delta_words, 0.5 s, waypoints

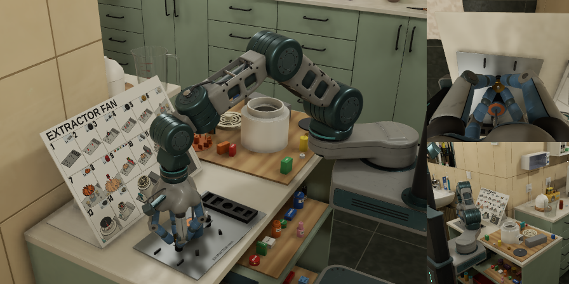R -90 751 946, 1 100 1, -25 0 97, 18, tips 0 -18 157, 20 0 157, 0 20 157, -18 0 157. Base. Camera 797, -1 47 88, 100 1 0

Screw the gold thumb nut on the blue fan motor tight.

R left 1 up 1 cw 6 close 15t500519489i472500483m500472482r527500483 B500500500
